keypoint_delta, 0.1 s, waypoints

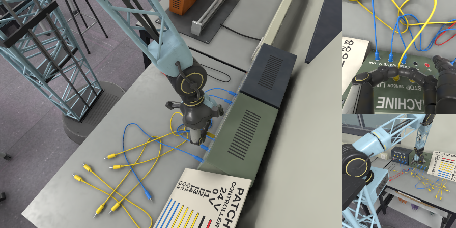R 134 587 241, 34 93 -15, 40 0 92, 0, tips 0 -12 159, 30 94 176, 0 6 161, -30 95 177. Camera 712, 2 89 46, 100 -3 0

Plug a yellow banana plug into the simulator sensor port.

R508500496502499500502499500t500515490i500501500m500477484
